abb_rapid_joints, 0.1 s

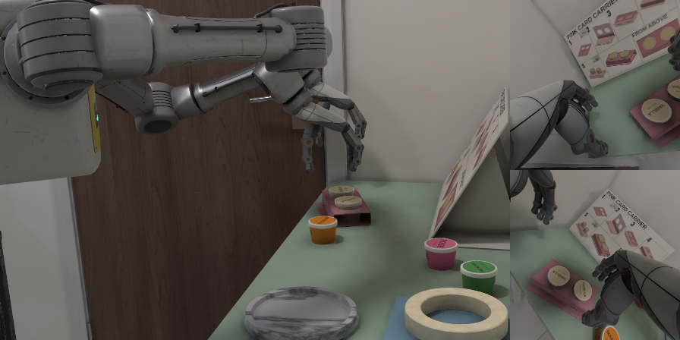R joints 91 1 -83 61 -127 81 -84, 620 212 927, 1 0 -100, 98 -21 1, 73, tips 11 6 134, 24 96 136, 6 95 135, -11 96 131. L joints 31 48 -17 96 49 -73 12, 707 396 933, 0 0 -100, -97 25 0, 73, tips 11 -6 134, 25 -95 136, 7 -96 136, -11 -96 132. Torso joints 749. Base. Camera 106 -1231 1334, 23 94 -26, 97 -25 -6
T_ROB_R: MoveAbsJ [91.3,1.1,-82.7,60.9,-126.6,80.9,-84.4], vmax, fine, tool0;
T_ROB_R: g_MoveTo 73.1;
T_ROB_R: Set_thumb [11.3,6.2,134.0];
T_ROB_R: Set_index [24.5,95.6,135.7];
T_ROB_R: Set_middle [6.0,95.5,135.4];
T_ROB_R: Set_ring [-11.1,95.6,131.5];
T_ROB_L: MoveAbsJ [31.3,48.1,-17.3,96.4,49.0,-73.1,12.1], vmax, fine, tool0;
T_ROB_L: g_MoveTo 73.0;
T_ROB_L: Set_thumb [11.3,-6.2,134.1];
T_ROB_L: Set_index [25.1,-95.3,135.8];
T_ROB_L: Set_middle [6.5,-95.5,135.6];
T_ROB_L: Set_ring [-10.9,-95.8,131.6];
Set_torso [748.9];
Set_base [0.0,0.0,0.0];

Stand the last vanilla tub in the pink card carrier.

T_ROB_R: MoveAbsJ [93.7,1.8,-81.2,66.9,-124.8,85.9,-81.2], vmax, fine, tool0;
T_ROB_R: g_MoveTo 73.2;
T_ROB_R: Set_thumb [11.5,6.3,133.9];
T_ROB_R: Set_index [25.0,95.1,135.5];
T_ROB_R: Set_middle [6.0,94.9,135.4];
T_ROB_R: Set_ring [-11.1,95.7,131.5];
T_ROB_L: MoveAbsJ [31.3,48.0,-17.3,96.3,48.9,-73.0,12.1], vmax, fine, tool0;
T_ROB_L: g_MoveTo 73.1;
T_ROB_L: Set_thumb [11.6,-6.3,134.2];
T_ROB_L: Set_index [25.1,-96.0,135.7];
T_ROB_L: Set_middle [6.5,-95.3,135.6];
T_ROB_L: Set_ring [-10.9,-96.0,131.6];
